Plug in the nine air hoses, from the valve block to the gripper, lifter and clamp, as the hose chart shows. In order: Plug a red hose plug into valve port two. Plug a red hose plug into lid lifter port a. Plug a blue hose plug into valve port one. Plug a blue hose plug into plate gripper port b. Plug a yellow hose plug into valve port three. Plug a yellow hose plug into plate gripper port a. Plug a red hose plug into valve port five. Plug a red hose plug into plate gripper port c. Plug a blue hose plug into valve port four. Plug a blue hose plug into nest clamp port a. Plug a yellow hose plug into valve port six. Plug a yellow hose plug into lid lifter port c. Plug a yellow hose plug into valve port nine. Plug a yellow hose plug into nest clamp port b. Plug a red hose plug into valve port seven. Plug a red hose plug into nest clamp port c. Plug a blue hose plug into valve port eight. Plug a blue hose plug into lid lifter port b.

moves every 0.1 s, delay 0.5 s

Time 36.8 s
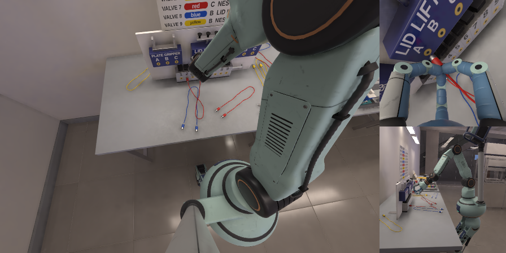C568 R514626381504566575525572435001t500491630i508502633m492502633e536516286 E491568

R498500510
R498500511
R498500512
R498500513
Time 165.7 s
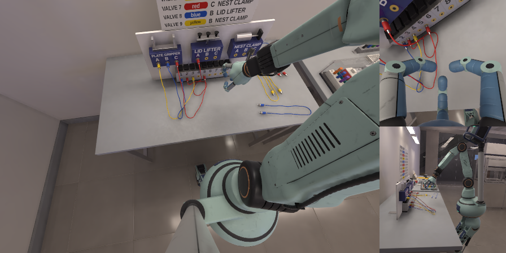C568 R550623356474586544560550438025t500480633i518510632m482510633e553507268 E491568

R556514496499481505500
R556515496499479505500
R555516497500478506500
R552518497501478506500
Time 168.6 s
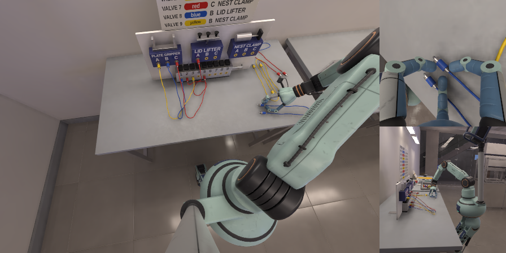C568 R612663346438579502579562498025t500480633i518510632m482510633e605551305 E491568

R500501500500499499500
R500503500
R499504500
hold
R500500500t500506500i496498500m504498500
hold
Ri496498500m504498500
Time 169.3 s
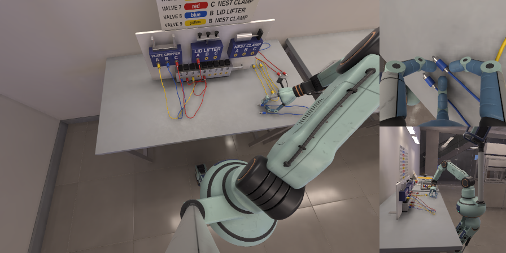C568 R612664346439579501579561498025t500480633i518510632m482510633e605551305 E491568

Rt500504500i496497500m504498500
Rt500504500i496497500m504498500
Rt500504500i496498500m504497500
Rt500505500i496498500m504497500
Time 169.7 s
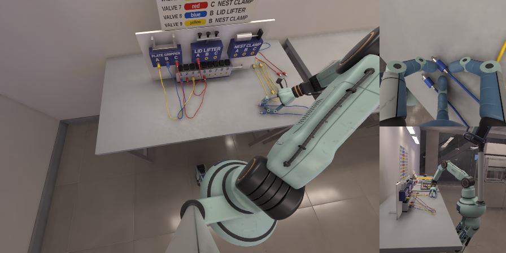C568 R612664346439579501579561498021t500482633i516510632m484509633e605552306 E491568

Rt500499500i496498500m504497500
Rt500500499i499499499m501500499
Rt500502498i496498497m504498497
R500501500t500504497i495498495m506498495
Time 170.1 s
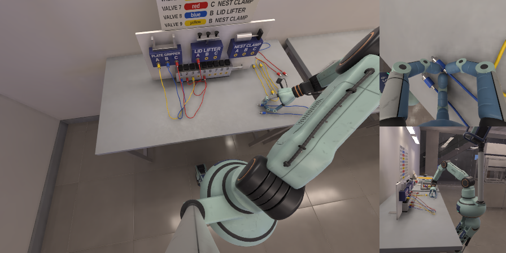C568 R612664346439579501579561498010t500488633i512506633m488507633e605552306 E491568

R500501500t500504497i494497495
Rt500504498i493497495m507497495
Rm508497494
R500501500t500502500i492497494
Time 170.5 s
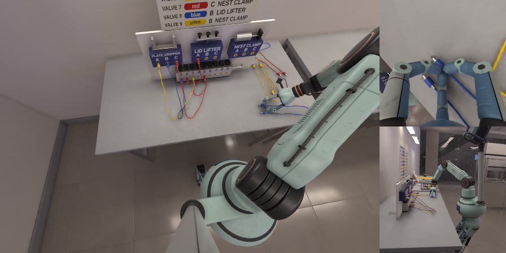C568 R612664346439579501579561498007t500489632i510505633m490504633e605552306 E491568

Rt500502500i493497495
R500501500
hold
hold
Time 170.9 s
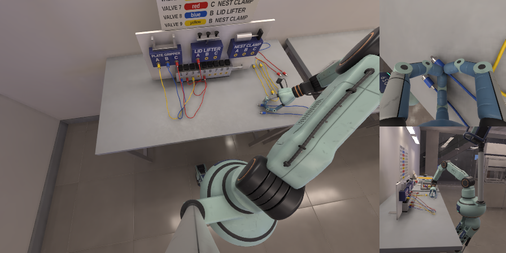C568 R612664346439579501579561498005t500492630i510505633m490504633e605552306 E491568

hold
R500501500
hold
hold
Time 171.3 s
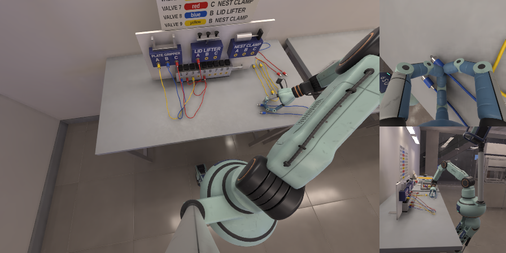C568 R612665346439579501579561498003t500494629i510504632m490503632e605552306 E491568

hold
hold
R499501500
hold
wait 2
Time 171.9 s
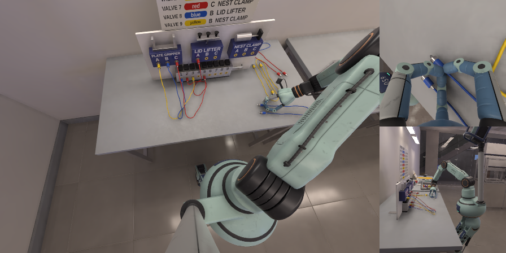C568 R612665346439579501579561498003t500494629i511503632m490503632e605552306 E491568

R500496500t500503498i489496492m511496492
R500492501t500504497i488495491m512495491
R500488501
R499486500
R496483501498502499500
R492481502497504496500
R485481503496507493500
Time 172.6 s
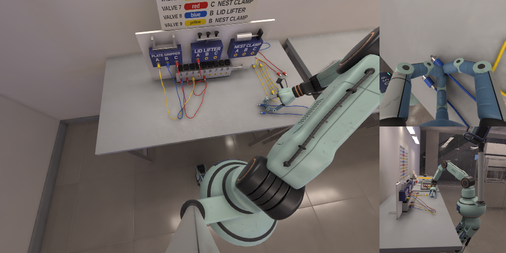C568 R612664346439579501579561498002t500494629i510503632m490503632e605552306 E491568

R478484504495510491500
R471488505495513488500
R466490505495516486500
R463491505496518485500
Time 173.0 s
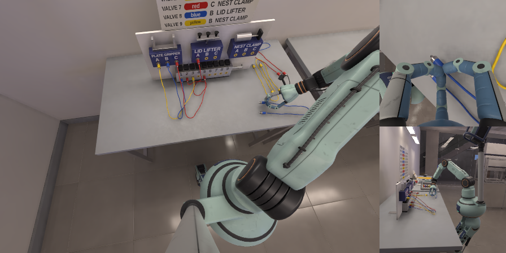C568 R610657347440580501580560496002t500494629i510503632m490502632e603548304 E491568

R460492505498518485500
R456494505501518486500
R453496505503518487500
R450498505505518489500i488497491
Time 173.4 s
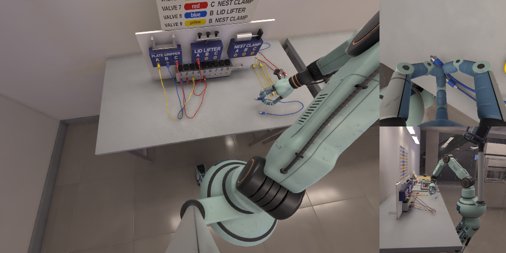C568 R600651349454589504586546478002t500494629i510502632m490502632e591535301 E491568

R448499504507518491500
R449499504510517493500
R451499505512517495500
R457500505512517499500
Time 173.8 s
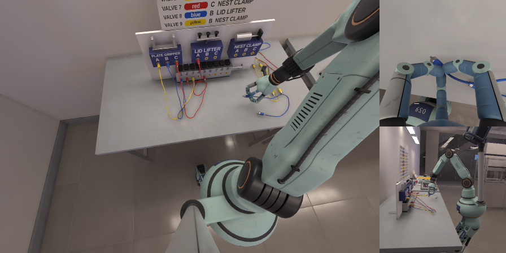C568 R583648351476596513584527453002t500494629i510502632m490502632e573523295 E491568

R463501505511517501500
R468501507512515502500
R467500509513512503500
R464500511515511505500
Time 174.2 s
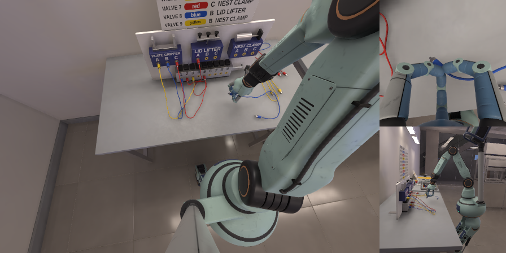C568 R561648354494596529572524435002t500494629i510502632m490503632e557516289 E491568

R462502511517511506500
R462504511518511508500
R462507511518510510500
R467509514515508510500
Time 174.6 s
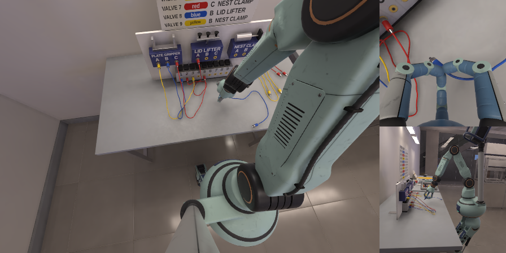C568 R545649357503589546555537425002t500494629i510502632m490503632e548516288 E491568

R474512522510505507500
R483513526505503504500
R490512526503501503500
R495509522
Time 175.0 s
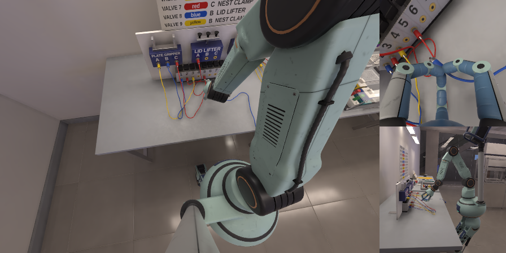C568 R529650362504575566537560429002t500494629i510502632m490503632e539519293 E491568

R498507516
R499504510
hold
R500500501
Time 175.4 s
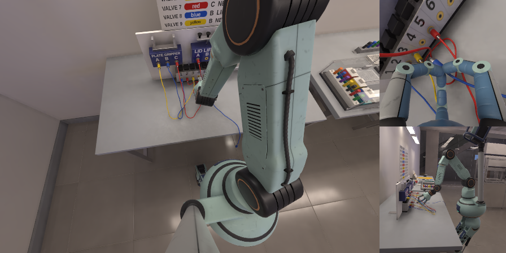C568 R519654372503567575526572435002t500494629i510502632m490503632e530529302 E491568

hold
hold
hold
hold
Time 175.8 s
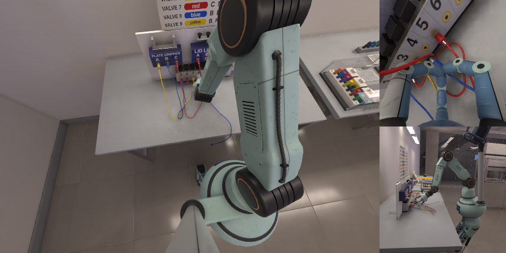C568 R518657378502566575525572436002t500494629i510502632m490503632e529533306 E491568

hold
Rm512495491
hold
hold
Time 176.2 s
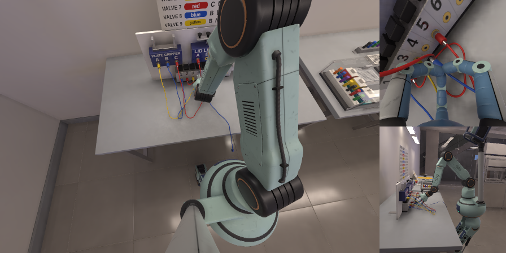C568 R518657378502566575526572436002t500494629i510502632m490503632e529533306 E491568

hold
hold
hold
R500500504499504499500
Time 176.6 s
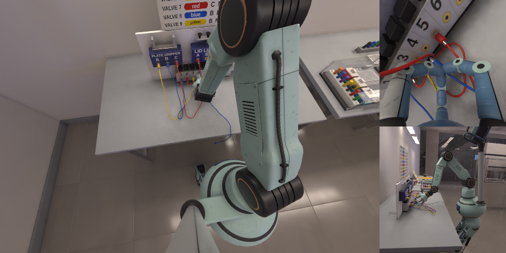C568 R518657378502566575526572436002t500494629i510502632m490503632e529533307 E491568

R499499508499508499500
R498499509499509500500
R498500509498508500500
R499500507499505500500t500505497i487496491m513495491
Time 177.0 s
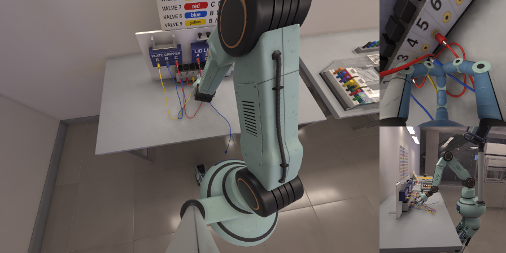C568 R518657378502566575526572436002t500494629i510502632m490503632e529533307 E491568

R499500506
R499500506
R499500507
R499500507t500505497
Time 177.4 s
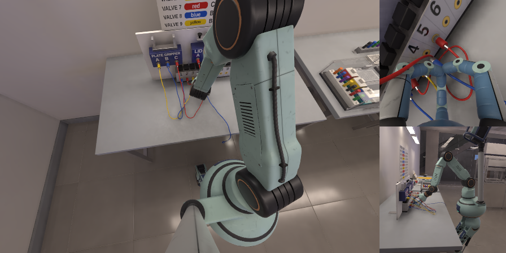C568 R517657381510567574519571432002t500494629i510502632m490503632e527534306 E491568

R499500507
R499499510i486496491m513494491
R498500512
R498501514
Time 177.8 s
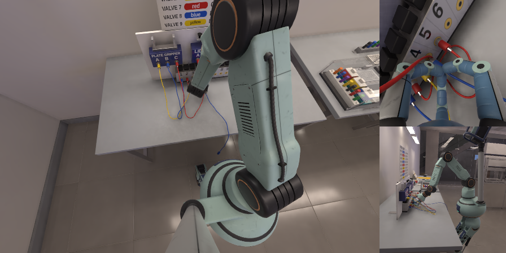C568 R517657384512568573517571431002t500494629i510502632m490503632e526535307 E491568

R498501515
R498501516
R497502517
Rt500503498m509492494
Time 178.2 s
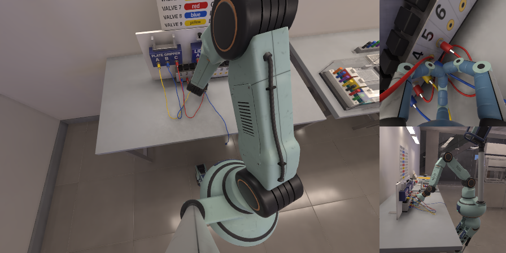C568 R517656386512568573517571431001t500496629i511503632m491506631e526535308 E491568

R499500501t500505497i487495491m509492493
R500499499
hold
hold
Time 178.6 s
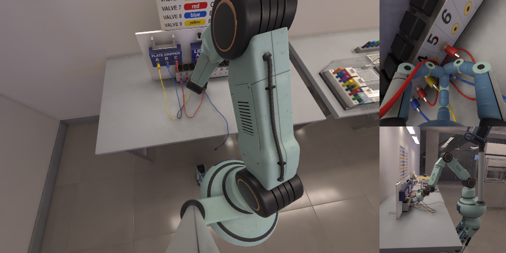C568 R516656389512567573517571432000t500496629i509503632m495506630e526536309 E491568

R500500500500500500500i487495491
hold
hold
hold
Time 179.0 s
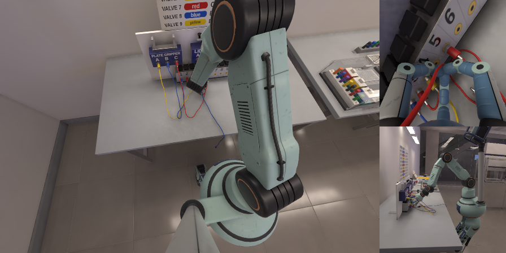C568 R516656390511568573517571432000t500495630i508503632m496506630e526537309 E491568

hold
hold
hold
hold
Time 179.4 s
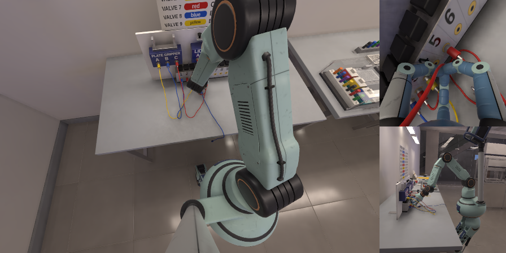C568 R516656389511568573518571432000t500495630i508503632m496506630e526536309 E491568

hold
hold
hold
hold
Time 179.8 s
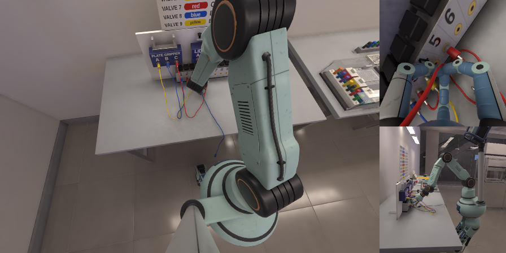C568 R516656389511568573518571432000t500495630i508503632m496506630e526536309 E491568

hold
hold
hold
hold
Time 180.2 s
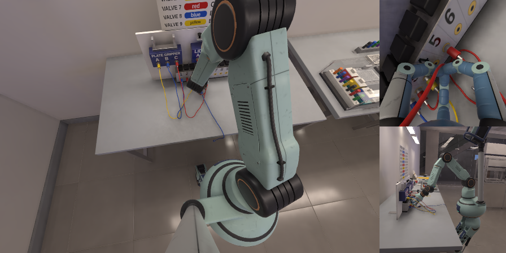C568 R516656389511568573518571432000t500495630i508503632m496506630e526537309 E491568

hold
hold
hold
hold
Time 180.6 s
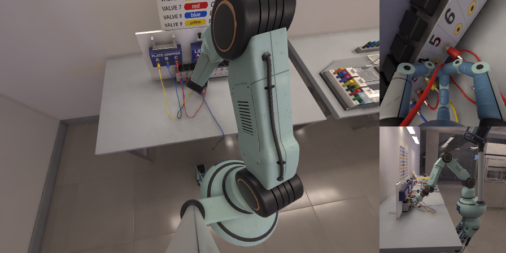C568 R516656389511568573518571432000t500495630i508503632m496506630e526537309 E491568

hold
hold
hold
hold
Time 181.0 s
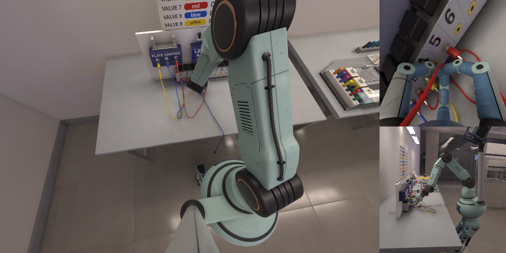C568 R516656389511568573518571432000t500495630i508503632m496506630e526537309 E491568

hold
hold
hold
hold
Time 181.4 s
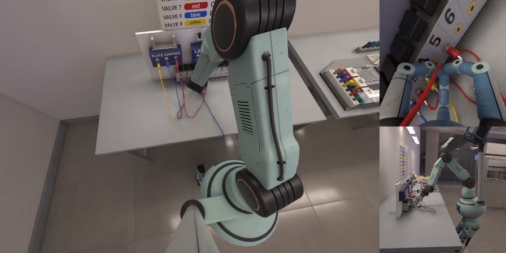C568 R516656389511568573518571432000t500495630i508503632m496506630e526537309 E491568

hold
hold
hold
hold
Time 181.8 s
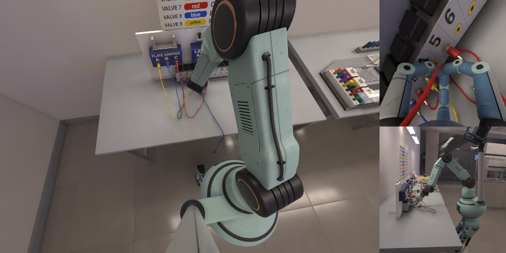C568 R516656389511568573518571432000t500495630i508503632m496506630e526537309 E491568

hold
hold
hold
hold
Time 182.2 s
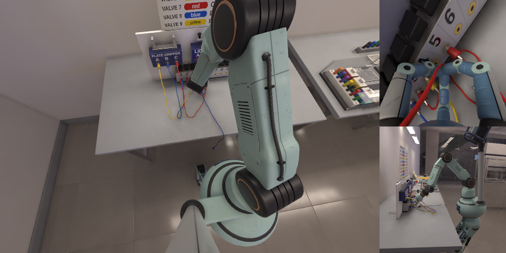C568 R516656389511568573518571432000t500495630i508503632m496506630e526537309 E491568

hold
hold
hold
hold
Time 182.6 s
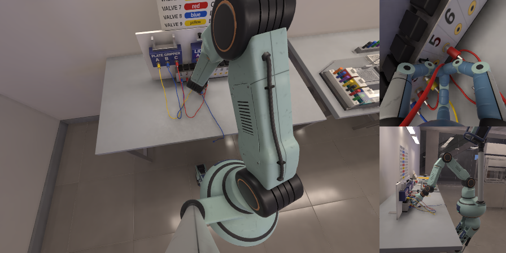C568 R516656389511568573518571432000t500495630i508503632m496506630e526537309 E491568

hold
hold
hold
hold
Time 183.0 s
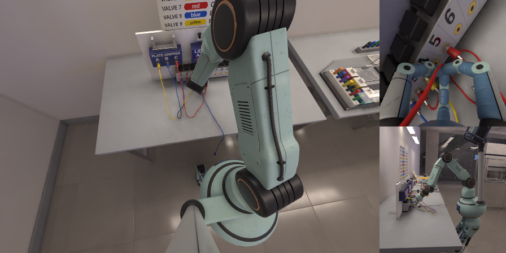C568 R516656389511568573518571432000t500495630i508503632m496506630e526537309 E491568

hold
hold
hold
hold
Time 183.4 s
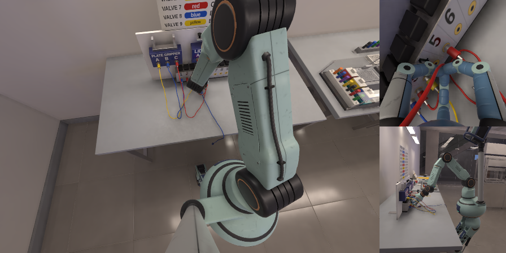C568 R516656389511568573518571432000t500495630i508503632m496506630e526537309 E491568

hold
hold
hold
hold
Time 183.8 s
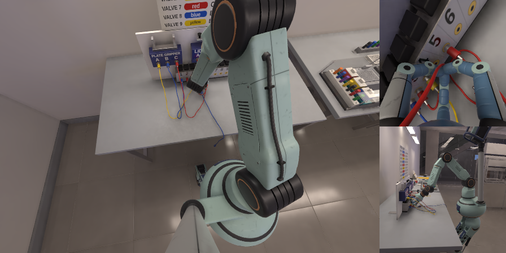C568 R516656389511568573518571432000t500495630i508503632m496506630e526537309 E491568

hold
hold
hold
hold
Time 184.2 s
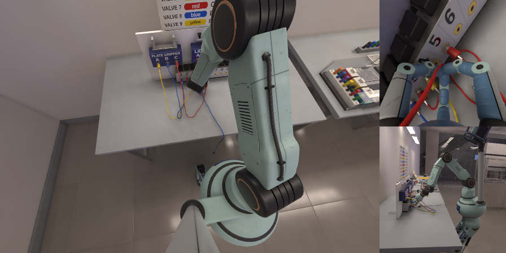C568 R516656389511568573518571432000t500495630i508503632m496506630e526537309 E491568

hold
hold
hold
hold
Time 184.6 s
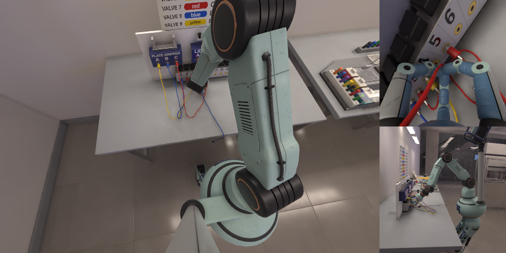C568 R516656389511568573518571432000t500495630i508503632m496506630e526537309 E491568

hold
hold
hold
hold
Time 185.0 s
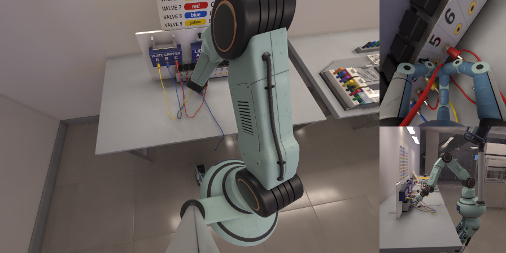C568 R516656389511568573518571432000t500495630i508503632m496506630e526537309 E491568

hold
hold
hold
hold
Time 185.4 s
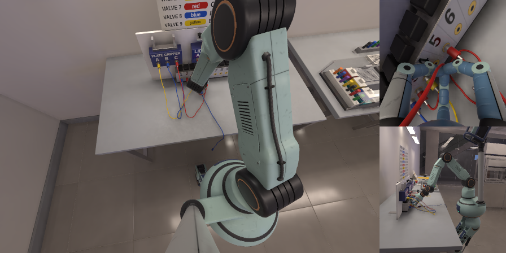C568 R516656389511568573518571432000t500495630i508503632m496506630e526537309 E491568

hold
hold
hold
hold
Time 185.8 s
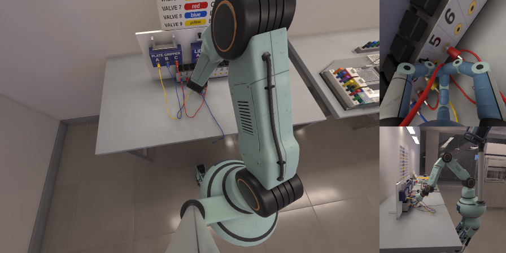C568 R516656389511568573518571432000t500495630i508503632m496506630e526537309 E491568

hold
hold
hold
hold
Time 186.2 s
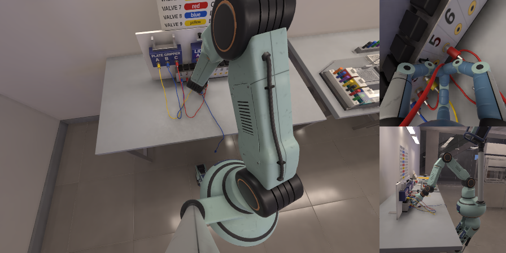C568 R516656389511568573518571432000t500495630i508503632m496506630e526537309 E491568

hold
hold
hold
hold
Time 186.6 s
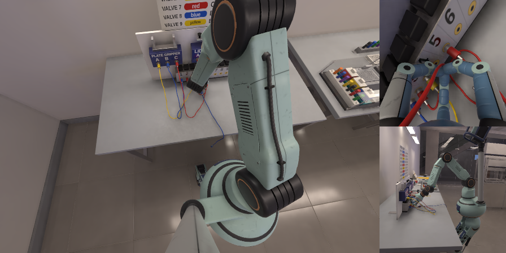C568 R516656389511568573518571432000t500495630i508503632m496506630e526537309 E491568

hold
hold
hold
hold
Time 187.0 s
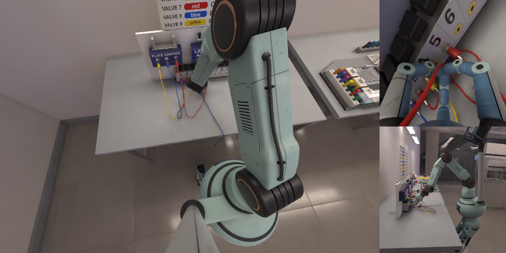C568 R516656389511568573518571432000t500495630i508503632m496506630e526537309 E491568

hold
hold
hold
hold
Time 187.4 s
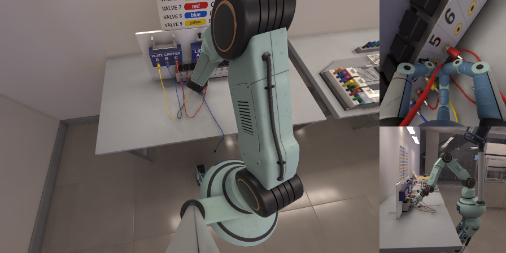C568 R516656389511568573518571432000t500495630i508503632m496506630e526537309 E491568

hold
hold
hold
hold
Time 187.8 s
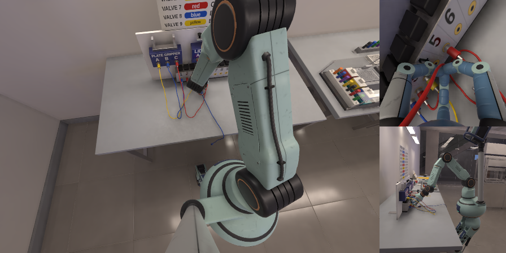C568 R516656389511568573518571432000t500495630i508503632m496506630e526537309 E491568

hold
hold
hold
hold
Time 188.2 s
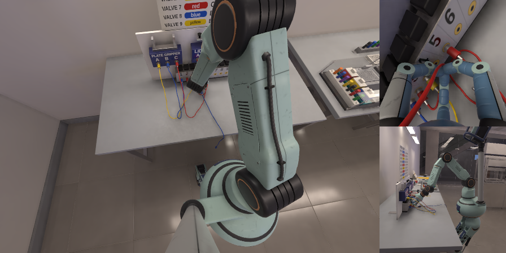C568 R516656389511568573518571432000t500495630i508503632m496506630e526537309 E491568

hold
hold
hold
hold
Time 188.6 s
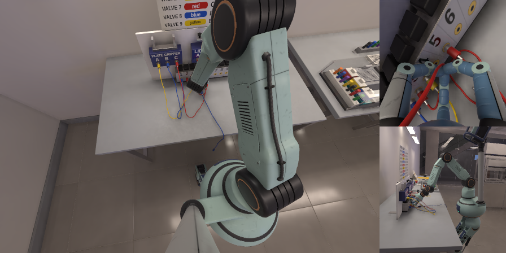C568 R516656389511568573518571432000t500495630i508503632m496506630e526537309 E491568

hold
hold
hold
hold
